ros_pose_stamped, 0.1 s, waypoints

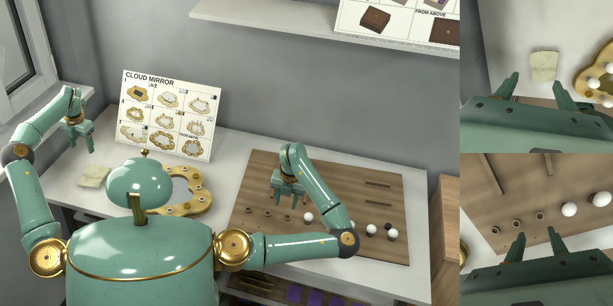R 402 -441 96, 0 1 -100, -39 -92 -1, 45. L 674 269 141, 0 -1 -100, -46 -89 1, 70. Base. Camera -585 -162 1163, 76 -7 -65, -7 -100 2
right_pose: {position: {x: 0.4016, y: -0.4412, z: 0.0959}, orientation: {x: -0.979, y: 0.201, z: -0.001, w: 0.004}}
right_gripper: {position: 0.0451}
left_pose: {position: {x: 0.6743, y: 0.2689, z: 0.1412}, orientation: {x: 0.971, y: -0.239, z: 0.001, w: 0.003}}
left_gripper: {position: 0.0698}
base: {forward: 0.0000, left: 0.0000, turn_left: 0.000}

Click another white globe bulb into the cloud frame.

right_pose: {position: {x: 0.3868, y: -0.5210, z: 0.0805}, orientation: {x: -0.978, y: 0.208, z: 0.000, w: -0.003}}
right_gripper: {position: 0.0465}
left_pose: {position: {x: 0.6744, y: 0.2696, z: 0.1410}, orientation: {x: 0.971, y: -0.240, z: 0.000, w: 0.003}}
base: {forward: 0.0001, left: 0.0006, turn_left: 0.001}
